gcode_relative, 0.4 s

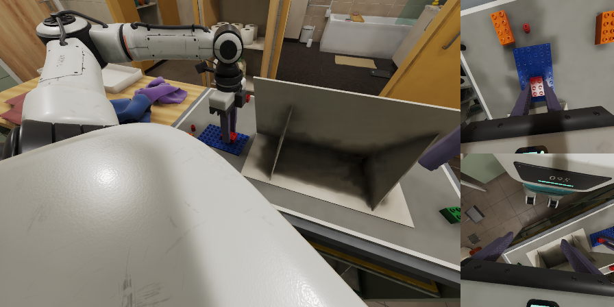R 304 -32 317, 0 0 -100, 1 100 0, 128. L 350 399 43, 1 0 -100, 87 49 1, 30. Base. Head 54 49. Camera 115 64 416, 38 54 -75, 81 -58 0

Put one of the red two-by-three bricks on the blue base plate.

T2 G91 G1 X0.9 Y-0.3 Z-4.4 A0.0 B0.0 C0.0 S0.0
